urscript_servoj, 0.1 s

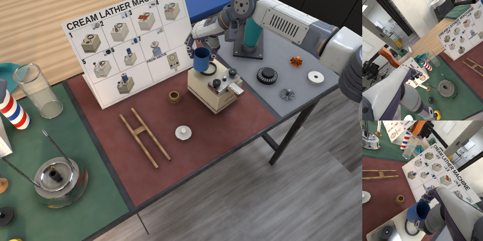R joints 92 42 -95 54 113 -55 -33, 727 -317 182, 0 1 -100, 79 61 1, 44, tips 14 17 124, 24 76 125, 6 75 125, -10 43 56, -22 41 51. L joints 96 47 -57 101 71 -102 46, 564 233 409, 0 0 -100, -100 0 0, 96, tips 15 12 123, 21 -106 124, 4 -106 125, -13 -107 122, -28 -104 102. Torso joints 682. Camera 227 82 794, 45 -29 -84, -54 -84 0
servoj([1.6067, 0.7352, -1.6604, 0.9393, 1.9675, -0.9619, -0.5717]) # right
rq_move(139) # right
set_thumb([0.014, 0.017, 0.124]) # right
set_index([0.024, 0.076, 0.125]) # right
set_middle([0.006, 0.075, 0.125]) # right
set_ring([-0.010, 0.043, 0.056]) # right
set_little([-0.022, 0.041, 0.051]) # right
servoj([1.6715, 0.8170, -0.9934, 1.7655, 1.2375, -1.7883, 0.8062]) # left
rq_move(0) # left
set_thumb([0.015, 0.012, 0.123]) # left
set_index([0.021, -0.106, 0.124]) # left
set_middle([0.004, -0.106, 0.125]) # left
set_ring([-0.013, -0.107, 0.122]) # left
set_little([-0.028, -0.104, 0.102]) # left
set_torso([0.682])

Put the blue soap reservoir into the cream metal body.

servoj([1.5782, 0.7403, -1.6287, 0.8701, 1.9859, -0.9890, -0.6527]) # right
rq_move(179) # right
set_thumb([0.017, 0.053, 0.113]) # right
set_index([0.022, 0.056, 0.121]) # right
set_middle([0.006, 0.058, 0.120]) # right
set_little([-0.021, 0.041, 0.052]) # right
servoj([1.6706, 0.8174, -0.9936, 1.7649, 1.2379, -1.7878, 0.8054]) # left
